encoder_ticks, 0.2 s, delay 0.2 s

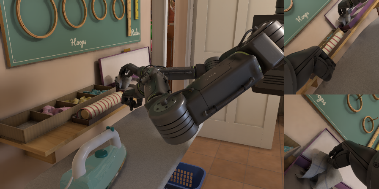R joints 52 17 -52 56 -47 -32 94, 785 -163 1061, 79 -6 -61, 60 -4 80, 0, tips 16 37 102, 19 50 105, 3 47 105, -11 43 102, -23 45 92. L joints 43 47 -60 116 21 -61 53, 539 132 1011, 24 -7 -97, -93 25 -25, 0, tips 18 -37 67, 15 -41 105, 5 -37 63, -8 -34 55, -18 -32 50. Torso joints 834. Base. Camera 37 911 1366, 48 -82 -30, -87 -50 0
2639,2238,1458,2685,1516,1686,3121,0,16,37,102,19,50,105,3,47,105,-11,43,102,-23,45,92,2543,2583,1363,3370,2292,1358,2646,0,18,-37,67,15,-41,105,5,-37,63,-8,-34,55,-18,-32,50,834,0,0,2048

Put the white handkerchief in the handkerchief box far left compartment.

2568,2281,1466,2748,1359,1715,3258,0,15,50,96,17,38,101,4,43,103,-10,43,102,-23,45,92,2543,2583,1363,3370,2292,1358,2646,0,18,-37,67,15,-41,105,5,-37,63,-8,-34,55,-18,-32,50,834,0,0,2048
